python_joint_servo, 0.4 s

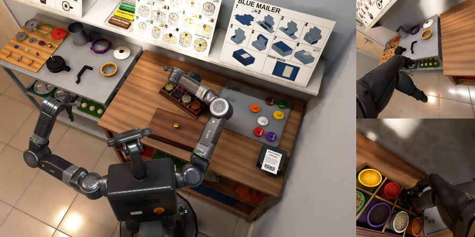R joints 132 34 -116 82 74 -93 90, 636 -304 98, -9 -13 -99, 64 -77 4, 3, tips 15 37 124, 24 52 125, 6 57 125, -10 43 56, -22 42 51. L joints 97 58 -30 111 75 -116 38, 480 328 228, 0 0 -100, -100 0 0, 96, tips 15 12 123, 21 -106 124, 4 -106 125, -13 -107 122, -28 -104 102. Torso joints 129. Base. Camera -338 -150 1471, 49 -3 -87, -11 -99 -3
right.servo_j([2.308, 0.599, -2.032, 1.434, 1.300, -1.629, 1.563])
right.gripper.move(0.003)
right.move_thumb(0.015, 0.037, 0.124)
right.move_index(0.024, 0.052, 0.125)
right.move_middle(0.006, 0.057, 0.125)
right.move_ring(-0.010, 0.043, 0.056)
right.move_little(-0.022, 0.042, 0.051)
left.servo_j([1.701, 1.008, -0.525, 1.931, 1.310, -2.022, 0.656])
left.gripper.move(0.096)
left.move_thumb(0.015, 0.012, 0.123)
left.move_index(0.021, -0.106, 0.124)
left.move_middle(0.004, -0.106, 0.125)
left.move_ring(-0.013, -0.107, 0.122)
left.move_little(-0.028, -0.104, 0.102)
torso.move(0.129)
base.move(0.000, 0.000, 0.000)

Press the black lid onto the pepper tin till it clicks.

right.servo_j([2.297, 0.588, -2.051, 1.465, 1.259, -1.632, 1.594])
right.gripper.move(0.000)
right.move_thumb(0.015, 0.049, 0.120)
right.move_index(0.023, 0.046, 0.123)
right.move_middle(0.006, 0.050, 0.122)
right.move_ring(-0.010, 0.042, 0.056)
right.move_little(-0.021, 0.041, 0.051)
